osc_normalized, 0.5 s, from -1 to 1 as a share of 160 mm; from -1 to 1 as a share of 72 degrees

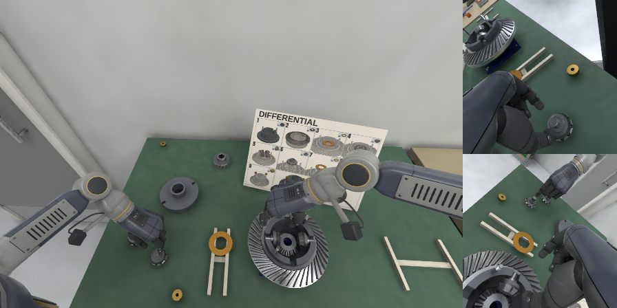R 347 -101 194, -1 0 -100, 0 100 0, 35, tips 15 12 124, 15 82 125, 6 43 74, -10 40 66, -21 39 59. L 308 242 82, -14 2 -99, 17 99 0, 18, tips 15 -24 124, 15 -70 126, 7 -43 74, -10 -41 66, -21 -39 59. Base. Camera 112 5 710, 67 4 -74, 5 -100 0

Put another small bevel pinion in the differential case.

[0.000, 0.000, 0.000, 0.000, 0.000, 0.000, 0.27, 0.000, 0.000, 0.000, 0.000, 0.000, 0.000, 0.000, 0.000, 0.000, 0.000, 0.000, 0.000, 0.000, 0.000, 0.000, -0.018, -0.004, -0.224, 0.000, 0.000, 0.000, 0.62, 0.000, 0.000, 0.000, 0.000, 0.000, 0.000, 0.000, 0.000, 0.000, 0.000, 0.000, 0.000, 0.000, 0.000, 0.000, 0.000, 0.000, 0.000]
